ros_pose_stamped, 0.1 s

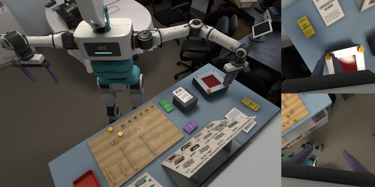R 329 -304 306, 0 0 -100, -1 -100 0, 128. L 134 778 91, 1 0 -100, 37 -93 0, 29. Base. Camera 905 325 930, -62 -11 -78, -8 99 -7
right_pose: {position: {x: 0.3294, y: -0.3040, z: 0.3063}, orientation: {x: 1.000, y: -0.004, z: 0.001, w: 0.002}}
right_gripper: {position: 0.1280}
left_pose: {position: {x: 0.1338, y: 0.7782, z: 0.0909}, orientation: {x: -0.983, y: -0.186, z: -0.003, w: 0.001}}
left_gripper: {position: 0.0294}
base: {forward: 0.0000, left: 0.0000, turn_left: 0.000}

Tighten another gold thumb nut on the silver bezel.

left_pose: {position: {x: 0.1339, y: 0.7781, z: 0.0908}, orientation: {x: -0.983, y: -0.183, z: -0.003, w: 0.001}}
left_gripper: {position: 0.0134}
